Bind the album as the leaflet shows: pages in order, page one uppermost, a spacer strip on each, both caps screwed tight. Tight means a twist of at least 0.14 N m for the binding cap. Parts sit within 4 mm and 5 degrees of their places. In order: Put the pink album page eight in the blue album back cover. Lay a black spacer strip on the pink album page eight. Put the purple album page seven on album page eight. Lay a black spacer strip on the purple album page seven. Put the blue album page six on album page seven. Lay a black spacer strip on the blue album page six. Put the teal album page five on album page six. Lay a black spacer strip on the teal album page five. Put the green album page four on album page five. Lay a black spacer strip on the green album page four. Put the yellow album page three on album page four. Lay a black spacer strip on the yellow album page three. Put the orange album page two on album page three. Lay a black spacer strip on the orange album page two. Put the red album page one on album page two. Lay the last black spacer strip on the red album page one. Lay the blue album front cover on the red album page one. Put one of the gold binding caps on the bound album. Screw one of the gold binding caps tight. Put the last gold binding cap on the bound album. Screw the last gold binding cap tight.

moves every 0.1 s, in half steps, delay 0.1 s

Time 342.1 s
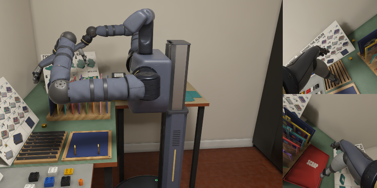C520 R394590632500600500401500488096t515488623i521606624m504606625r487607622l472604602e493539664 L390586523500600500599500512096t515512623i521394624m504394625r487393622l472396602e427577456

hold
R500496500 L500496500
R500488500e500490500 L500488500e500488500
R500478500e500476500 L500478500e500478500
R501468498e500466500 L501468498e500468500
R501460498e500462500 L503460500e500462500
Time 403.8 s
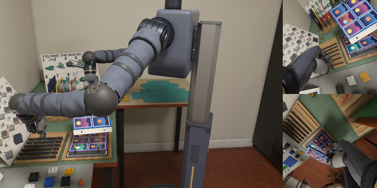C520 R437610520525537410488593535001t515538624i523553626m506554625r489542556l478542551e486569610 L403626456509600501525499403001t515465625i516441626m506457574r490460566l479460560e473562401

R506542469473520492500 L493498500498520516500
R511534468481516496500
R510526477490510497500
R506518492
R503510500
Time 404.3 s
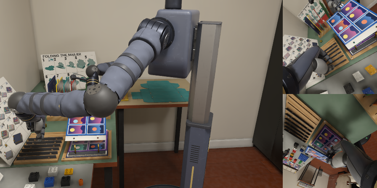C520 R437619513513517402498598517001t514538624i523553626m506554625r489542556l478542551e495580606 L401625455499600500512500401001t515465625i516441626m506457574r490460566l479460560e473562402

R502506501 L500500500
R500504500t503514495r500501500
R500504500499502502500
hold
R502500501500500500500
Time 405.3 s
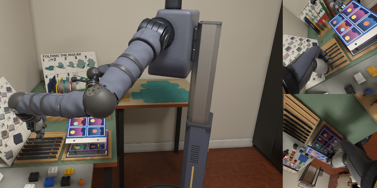C520 R438621513512517402499598517001t515538624i523553626m506554625r490543556l478542551e496582606 L400627458500600500512500401002t515466625i516441626m506457574r490460566l479460560e472564403

R504518505498504496500 L469528592
R502516504500502497500 L465534604
R500514503501502498500 L467538605
R500510500504502498500 L469534599
R501504498507500500500 L473530590
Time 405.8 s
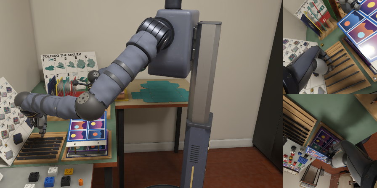C520 R438626514509517402502598518001t515538624i523553626m506554625r490543556l478542551e497583606 L392636484500600500512500401003t515466625i516441626m506457574r490460566l479460560e461575421

R501502498510500503500 L480524567
R501502498513500502500 L486516545
R500502500512500501500m500496499 L493508520
R500502500507500500500 L498502506
R500502500504500501500
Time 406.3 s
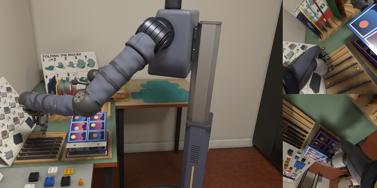C520 R438627514509527404501596527001t515538624i523553626m506554625r490543556l478542551e495582605 L387641497500600500512500401003t515466625i516441626m506457574r490460566l479460560e455579436

R502500501
hold
hold
R500508503506500499500 L498516499
R500516503510500500500 L498532499
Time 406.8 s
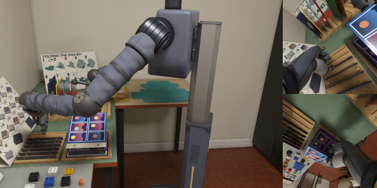C520 R438628514509529405500596529001t515538624i523553626m506554626r490543556l478542551e495581605 L387641498500600500512500401003t515466625i516441626m506457574r490460566l479460560e455579436

R500520503512500501500 L500534500
R499522502513500502500e489492494 L501530498
R500520500514500501500 L500524500
R500520500514500501500m499495497 L500520500
R502520501512500501500 L500510500
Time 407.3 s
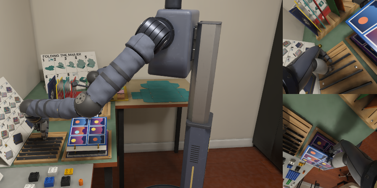C520 R438634514509540409500591540000t515538624i523553626m506554626r490543556l478542551e492580603 L387649497500600500512500401003t515466625i516441626m506457574r490460566l479460560e455581439

R502516501509500502500
hold
R500502500503502500500
hold
hold
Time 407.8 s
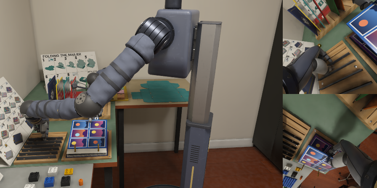C520 R438637514508546411499589546000t515539624i523553626m506555625r490543556l478542551e491580602 L387650497500600500512500401003t515466625i516441626m506457574r490460566l479460560e455582440

R500512503506492502500t501509497i499494498m500496498 Lt500495500i501505500
R501526506509486504500t500503499i500498499m500498499 Lt500494500i501506500
R500530507511486506500t500499500i500501500m500501500 Lt500494500i501506500
R498530509514486505500t500498500i499502500m500502500 Lt500494499i500505499
R498522513516488505500t500497500i499502500m500503500 Lt500496498i500505498
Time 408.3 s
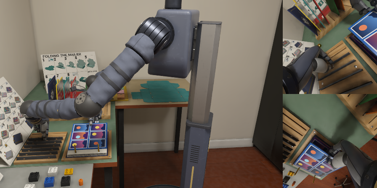C520 R439643516515552416492585551003t515537624i524555626m506556626r490543556l478542551e490580600 L387650497500600500512500401000t515461625i516445626m506457574r490460566l479460560e455582440

R496512519516494505500t500496500i500503500m500504500 Lt501493497i502509497m500500498r500500498l500500498
R495506526518498506500t500494500i500509499m500506499r500498503l500499504 Lt501492497i502509497m500500497r500500497
R496496532519500504500t500496501r500499503l500499503 L500496500m500500497r500500497l500500497
R496462539513504502500i500506499m500503500r500498506l501498506e490472530 L501474498501498498500m500500497r500500497
R496428542507506500500i501500500r500500504l501500503e492462547 L505450494502492494500m500500497r500500497l501500498
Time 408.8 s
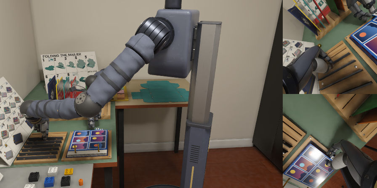C520 R437644523516566426487576564017t515531624i523564625m506563625r490542559l478540554e488577599 L387649498500600500513500401000t515460624i517447626m506456571r490460563l479460557e455581440

R493408542503508500500r500500504l500500503e496460549 L514448478502472477500m500500497r500500497l501499498e504482458
R492406541500508500500i500498500r500500502l500500502e498462546 L526456465506452459500e512482451
R492424531500506500500r500500502 L532460454508440449500m500500497r500500497l500500498
R494448521500504500500 L533464450510436447500
R497474510r500500501l501500501 L533466450510436447500m500500497r500499497l500500498
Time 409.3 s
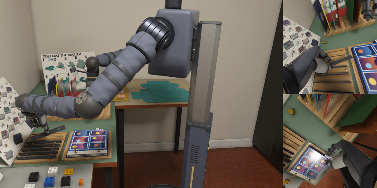C520 R435622534510567427491574567017t515531625i524563625m506563625r490541564l478540558e486567611 L394636489529595511549495413000t515460624i517447626m506456566r490460559l479460554e458577428

R499492502r500499501 L535468454508438446500
Rl501499501 L536470455507438448500t502492498m500499498l500499498
Rr500499501 L539474454507438448500
L542480457508438446500m500499499r499499499l500499499
L544486461508438446500
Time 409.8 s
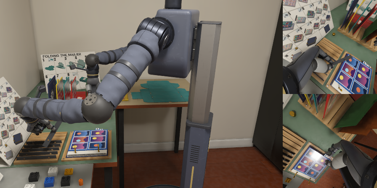C520 R435620534510567427491574567017t515531625i523563625m506563625r490540566l479539560e486566613 L405627478555571544581466452000t515460624i517447626m506455563r491459557l479459551e468573413

L548492466508438446500e544464445
L552496471506440445500t502492497r500498500e544460448
R502500501500502500500 L555504476506440445500e544462455
L559510482508440443500
L562514484506442442500
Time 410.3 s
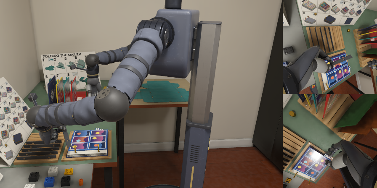C520 R435620534509567426492574567017t515531625i523563625m506563625r490540566l479539560e486566613 L419625471547539580568427495000t515460624i517447626m506455563r490457556l478458551e481564399

L562518487506442442500
L564518491508442443500
L566518492506442445500
L566516492505442444500
L560518493505446446500
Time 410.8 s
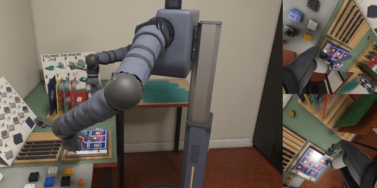C520 R435620534509567426492574567017t515531625i523563625m506563625r490540566l479539560e487566613 L435629468510517598517403515000t515460624i517447626m506455563r490457556l478458551e489551390

L544528498503462462500
L526536499503478480500
L512530501503490490500
L503520500
L501514498
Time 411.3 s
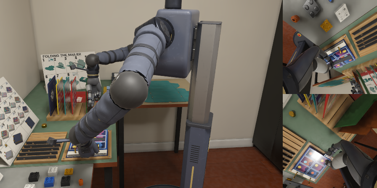C520 R435620534509567426492574567017t515531625i523563625m506563625r490540566l479539560e487566613 L443637468487514598487402512000t515460624i517447626m506455563r490457556l478458551e493549389

L501510498
L500508500
L500504500
hold
hold
hold
